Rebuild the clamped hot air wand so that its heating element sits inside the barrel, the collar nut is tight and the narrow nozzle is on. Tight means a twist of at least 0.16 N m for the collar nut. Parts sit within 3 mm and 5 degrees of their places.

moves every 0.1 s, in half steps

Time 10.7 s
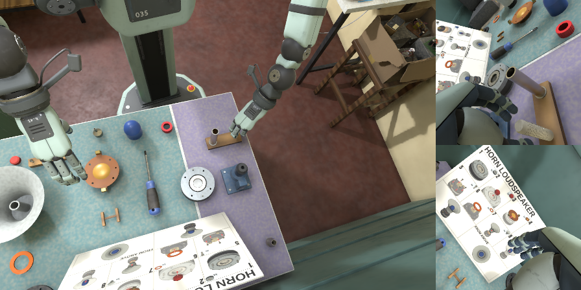C570 R445626286500600500538500408080t513490603i518589604m503589605r489590602e445555371 L535681328500600500568500573034t513484605i520438606m505438606r491466556e561578388

L498510502t500498500i500501500m500501500
L498510502i500501500
L498510500
L498512500
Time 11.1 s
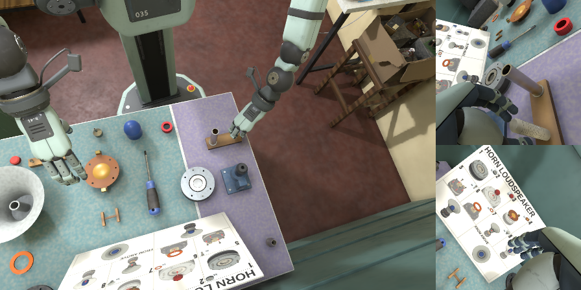C570 R445626286500600500538500408080t513490603i518589604m503589605r489590602e445555372 L535684328500600500568500573031t513482605i520439606m505439606r491466556e561580387

L498512502
L498510502t500499500i500502500m500502500
L498508502
L498508502i500501500
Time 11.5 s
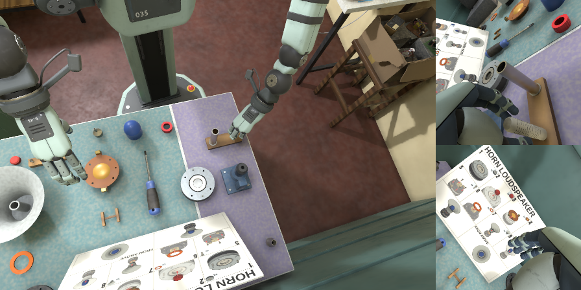C570 R445626286500600500538500408080t513490603i518589604m503589605r489590602e445555372 L535686328500600500568500573029t513482605i520440606m505440606r491466556e562582386

L500506502
hold
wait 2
Lt500496500i500504500m500504500
Lt500494500i500506500m500506500
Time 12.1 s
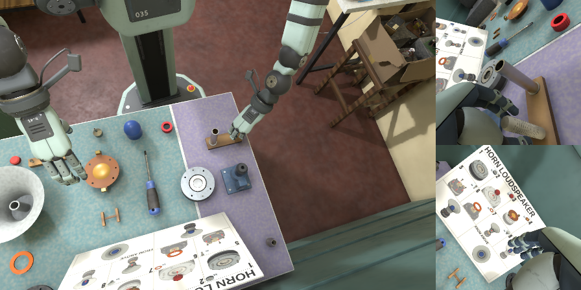C570 R445626286500600500538500408080t513490603i518589604m503589605r489590602e445555372 L535687328500600500568500573026t513480605i520442606m505442606r491466556e562582385

Lt500494500i500506500
Lt500494500i500506500m500506500
Lt499494500i500506500m500506500
Lt499494500i500506500m500506500
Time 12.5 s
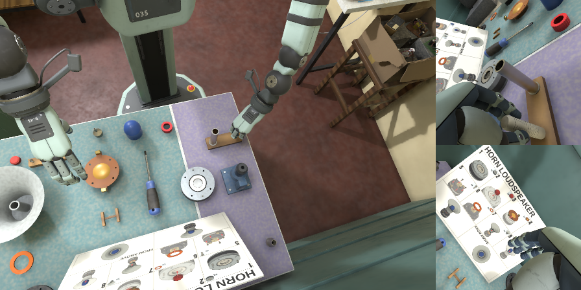C570 R445626286500600500538500408080t513490603i518589604m503589605r489590602e445555372 L535687328500600500568500573012t513473605i520449606m505449606r491466556e562582385

Lt500494499i500507499m500506499
Lt500497499i500503499m500502499
Lt501491497i499504498m500503498r500500499
Lt502485495i498506498m500505497r500500497
